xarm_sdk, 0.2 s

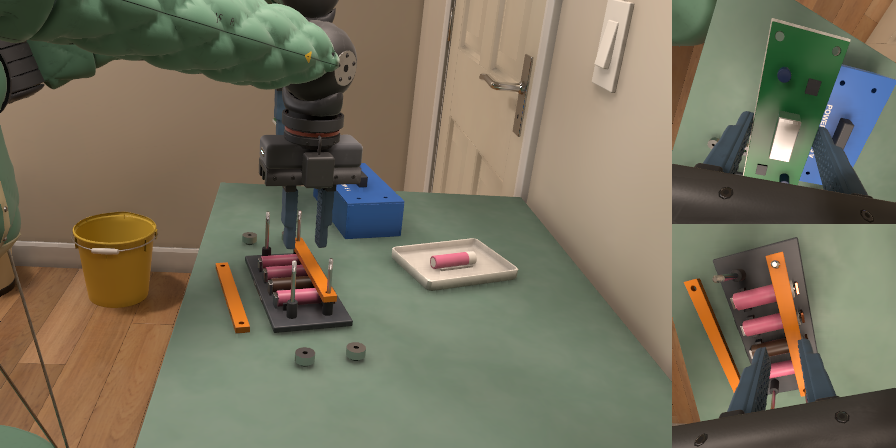R 708 -196 75, -1 0 -100, 92 39 -1, 28. L 657 81 133, 0 0 -100, 92 39 0, 57. Camera 811 -984 416, -8 92 -38, 99 11 7
right.set_servo_cartesian([707.6, -195.9, 75.3, -179.6, -0.2, 112.8])
right.set_gripper_position(216)
left.set_servo_cartesian([657.4, 81.0, 132.8, 180.0, -0.3, 113.1])
left.set_gripper_position(443)

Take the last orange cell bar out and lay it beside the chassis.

right.set_servo_cartesian([715.5, -192.1, 63.7, -179.8, -0.1, 112.8])
left.set_servo_cartesian([657.6, 81.3, 132.9, 180.0, -0.3, 113.1])
left.set_gripper_position(422)
